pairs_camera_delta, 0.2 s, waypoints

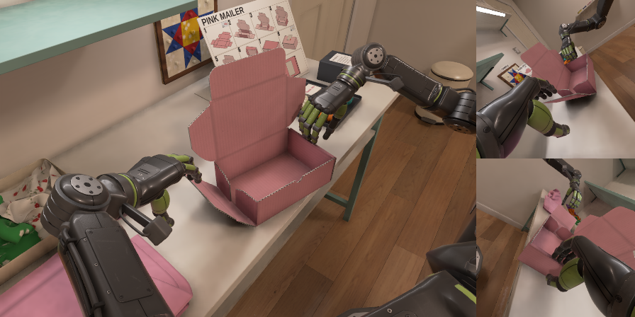R 205 -56 865, -21 84 50, -76 17 -62, 36, tips 15 21 124, 21 73 125, 4 72 125, -13 73 122, -28 74 109. L -101 72 620, 19 49 85, -44 82 -37, 77, tips 15 -1 124, 21 -93 125, 4 -93 125, -13 -94 122, -28 -94 107. Base. Camera 596, 0 -77 -64

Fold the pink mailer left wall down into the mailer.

R: position x=+0 y=+7 z=+4 rotation rx=+0.2 ry=+0.6 rz=-0.9 grip=+3 thumb thumb_x=+0 thumb_y=+0 thumb_z=+0 index index_x=+0 index_y=+0 index_z=+0 middle middle_x=+0 middle_y=+6 middle_z=+3 ring ring_x=+0 ring_y=+0 ring_z=+0 little little_x=+0 little_y=+0 little_z=+0 | L: position x=-6 y=+18 z=+7 rotation rx=+5.3 ry=+6.6 rz=+1.5 grip=-1 thumb thumb_x=+0 thumb_y=+0 thumb_z=+0 index index_x=+0 index_y=+0 index_z=+0 middle middle_x=+0 middle_y=+0 middle_z=+0 ring ring_x=+0 ring_y=+0 ring_z=+0 little little_x=+0 little_y=-1 little_z=+0 | base forward=+0 left=+0 turn_left=+0.0
